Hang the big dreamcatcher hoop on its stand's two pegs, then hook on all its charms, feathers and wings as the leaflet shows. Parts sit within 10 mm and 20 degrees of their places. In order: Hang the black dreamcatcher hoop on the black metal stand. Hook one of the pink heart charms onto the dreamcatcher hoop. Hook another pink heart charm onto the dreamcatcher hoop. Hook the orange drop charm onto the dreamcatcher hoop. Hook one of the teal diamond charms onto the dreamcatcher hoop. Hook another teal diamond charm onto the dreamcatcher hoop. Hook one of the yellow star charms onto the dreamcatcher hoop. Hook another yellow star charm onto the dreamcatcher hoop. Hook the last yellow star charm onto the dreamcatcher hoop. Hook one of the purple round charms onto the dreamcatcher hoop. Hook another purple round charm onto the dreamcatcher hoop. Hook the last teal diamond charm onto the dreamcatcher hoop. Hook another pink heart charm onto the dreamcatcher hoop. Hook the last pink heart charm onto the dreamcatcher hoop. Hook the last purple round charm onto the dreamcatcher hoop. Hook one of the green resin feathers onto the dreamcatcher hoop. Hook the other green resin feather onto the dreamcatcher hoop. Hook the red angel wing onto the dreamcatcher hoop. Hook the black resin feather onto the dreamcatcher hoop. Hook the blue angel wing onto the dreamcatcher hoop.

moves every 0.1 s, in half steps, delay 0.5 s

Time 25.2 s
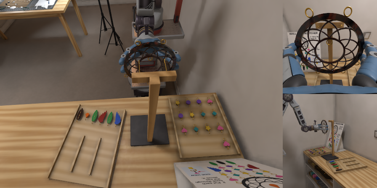C556 R510580331506500400400500494126t518412637i518588637m482589637r482411636e511493432

R501518475
R501510483
R500504492i500478509r500519509
hold
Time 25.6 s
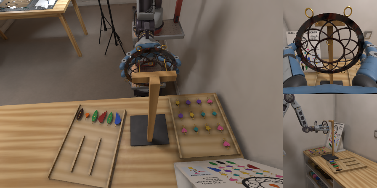C556 R511583327506500400400500494126t518412637i518588637m482589637r482411636e511497426

hold
R500500500
hold
R499500496
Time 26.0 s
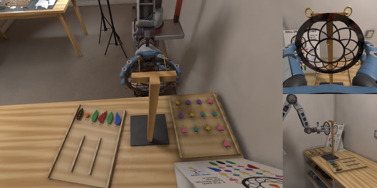C556 R511586322506500400400500494126t518412637i518588637m482589637r482411636e511499422

R500498492
R499500490
R502500491
R500502492
R501504489
R499504490
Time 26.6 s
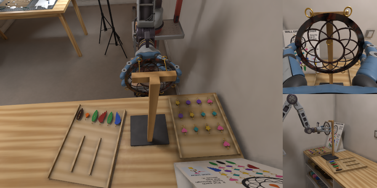C556 R511586321506500400400500494126t518412637i518588637m482589637r482410636e511499422

R502504491
R500504494
R503506495
R501502498
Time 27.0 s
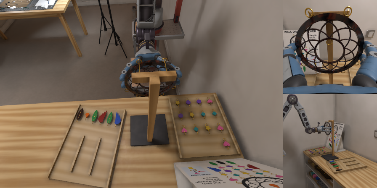C556 R511586320506500400400500494126t518412637i518588637m482589637r482410636e511500421

hold
hold
R500500500
hold
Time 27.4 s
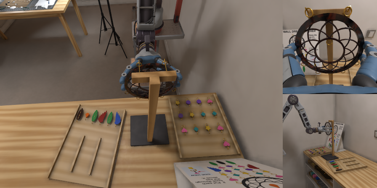C556 R511587318506500400400500494126t518412637i518588637m482589637r482410636e511501419

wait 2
R498502501
R499502502
hold
R500502500
R500504500
hold
R500500500m500484507
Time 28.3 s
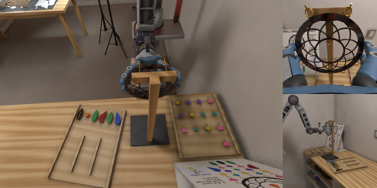C556 R511588318506500400400500494126t519411637i518588637m482589637r482410636e511501419

hold
hold
hold
hold
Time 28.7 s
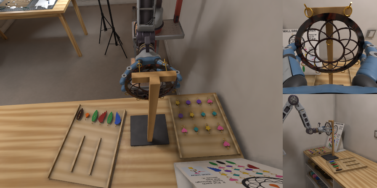C556 R511588318506500400400500494126t519411637i518588637m482589637r482410636e511502419

hold
Rt499509505i500483508m500488506r500516508
Rt500503502i500494503m500496502r500506503
Rt500499500i500501500m500501500r500499500
Rt500500499i500501499m500501499r500499499
Rt500500499
Rt500499499i500500499m500501499r500500499
Rt500497498i500503499m500503499r500497499
Rt500493494i500508496m500508496r500492496
Rt500491493i500512493m500511494r500488493
Rt500493494r500493495
Rt500496497m500504497
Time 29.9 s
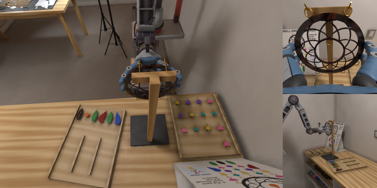C556 R511588318506500400400500494126t519409635i518590636m482591635r482408634e511501419

hold
hold
hold
R499500504
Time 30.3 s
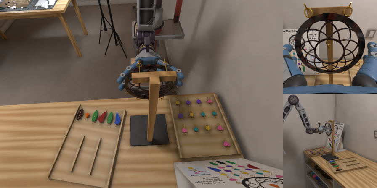C556 R511588318506500400400500494126t519401628i518601630m482602629r482397628e511501419

R499500511
R498500521
R498502528
R498504534
R497510538
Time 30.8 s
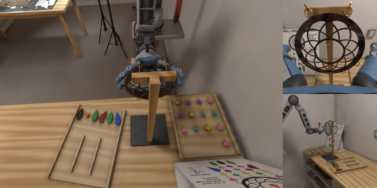C556 R511588318506500400400500494126t519399627i518602628m482602629r482399629e511501419

R496514541
R497516540
R500518535
R501518531
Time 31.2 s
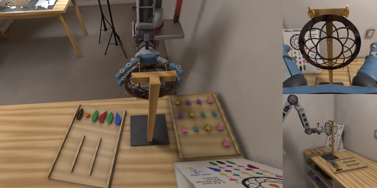C556 R510588323506500400400500494126t519399627i518602628m482602629r482399629e511500421

R501514516
R500506506
R500500500
hold
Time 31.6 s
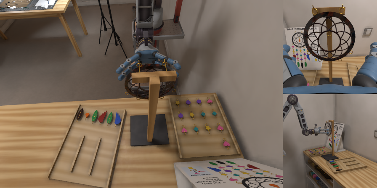C556 R510591332506500400400500494126t519399627i518602628m482602629r482399629e510500420

hold
Rt500503503i500496503m500496503r500503502
Rt500512510i500487510m500487509r500512509
Rt500521516i500478515m500478515r500521514
